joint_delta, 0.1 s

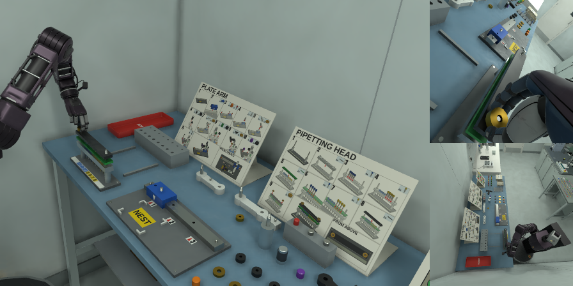R joints 136 -1 -143 102 134 -81 167, 416 -79 143, 0 0 -100, -27 -96 0, 20, tips 12 22 104, 21 53 106, 5 56 105, -8 35 47, -18 35 43. Torso joints 621. Base. Camera -433 -1224 800, 75 48 -45, 57 -82 7

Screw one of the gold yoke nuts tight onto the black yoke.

R501500502502499501498485t502508498i499496499m500495498r499501500l500500500 B500500500
